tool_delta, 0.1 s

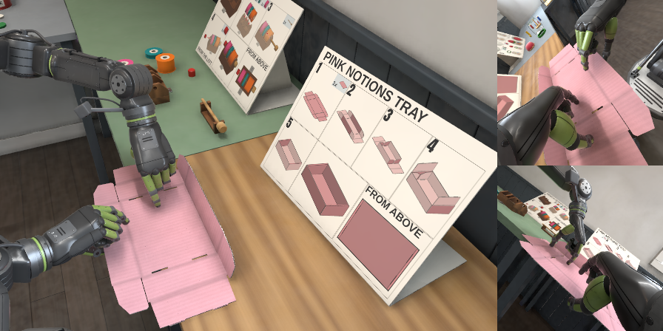R -255 645 566, 45 78 43, 56 -63 54, 34, tips 15 13 125, 15 79 126, 6 43 74, -10 40 66, -22 39 59. L -208 645 702, -4 99 12, -41 -13 90, 46, tips 15 -8 124, 14 -94 125, 6 -44 74, -10 -40 66, -22 -39 60. Base. Camera 1446, 0 64 77, 100 0 0

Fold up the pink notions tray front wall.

R497519490508499502499t500500500i500500500m500500500r499500500l500500500 L505504512495501501485t500500500i504515501m500500500r500500500l500500500 B500500500
